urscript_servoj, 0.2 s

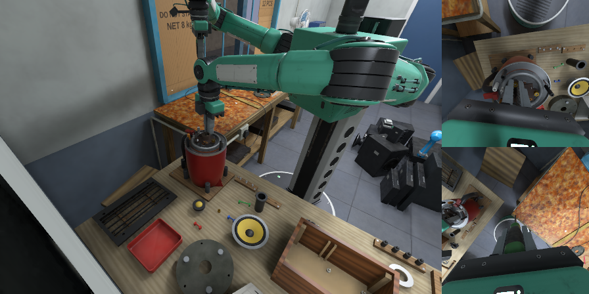R joints 115 57 -88 110 111 -106 -109, 499 -296 401, 0 0 -100, -26 -97 0, 29. L joints 104 12 -106 89 -76 78 80, 583 -30 216, 1 0 -100, -12 99 0, 9. Torso joints 605. Base. Camera 837 516 602, -39 -69 -61, -88 46 4
servoj([2.0038, 1.0023, -1.5435, 1.9245, 1.9315, -1.8544, -1.9066]) # right
rq_move(188) # right
servoj([1.8212, 0.2086, -1.8437, 1.5495, -1.3246, 1.3568, 1.4025]) # left
rq_move(234) # left
set_torso([0.605])
set_base([0.000, 0.000, 0.0000])

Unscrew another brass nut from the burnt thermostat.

rq_move(255) # right
servoj([1.8396, 0.1996, -1.8713, 1.5441, -1.2982, 1.3374, 1.8300]) # left
rq_move(254) # left
set_base([0.000, 0.000, -0.0003])
